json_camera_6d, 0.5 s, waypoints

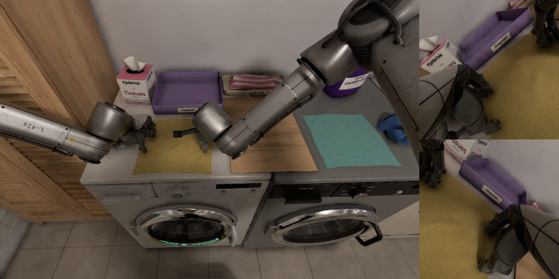R -23 6 708, 0 64 76, -10 -76 64, 55, tips 13 15 134, 25 87 135, 7 87 136, -11 86 131. L -214 7 708, 0 65 76, -10 76 -65, 54, tips 13 -15 134, 25 -85 135, 7 -86 135, -11 -86 131. Base. Head 0 49. Camera 554, 0 -66 -75
{"right": {"position": [-0.023, 0.006, 0.708], "rotation": [-0.995, 0.079, -0.063, -0.101, -0.760, 0.642], "gripper": 0.055, "thumb": [0.013, 0.015, 0.134], "index": [0.025, 0.087, 0.135], "middle": [0.007, 0.087, 0.136], "ring": [-0.011, 0.086, 0.131]}, "left": {"position": [-0.214, 0.007, 0.708], "rotation": [0.995, 0.073, -0.063, -0.096, 0.755, -0.648], "gripper": 0.054, "thumb": [0.013, -0.015, 0.134], "index": [0.025, -0.085, 0.135], "middle": [0.007, -0.086, 0.135], "ring": [-0.011, -0.086, 0.131]}, "base": [0.000, 0.000, 0.000], "head": [0.000, 0.851]}

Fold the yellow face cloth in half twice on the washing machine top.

{"right": {"position": [-0.023, 0.015, 0.709], "rotation": [-0.995, 0.076, -0.064, -0.100, -0.765, 0.636], "gripper": 0.016, "thumb": [0.015, 0.041, 0.130], "index": [0.024, 0.069, 0.133], "middle": [0.006, 0.074, 0.133], "ring": [-0.011, 0.075, 0.131]}, "left": {"position": [-0.216, 0.015, 0.708], "rotation": [0.995, 0.080, -0.066, -0.104, 0.756, -0.647], "gripper": 0.015, "thumb": [0.015, -0.041, 0.131], "index": [0.024, -0.069, 0.133], "middle": [0.007, -0.073, 0.134], "ring": [-0.011, -0.074, 0.131]}, "base": [0.001, -0.001, 0.000], "head": [0.001, 0.852]}
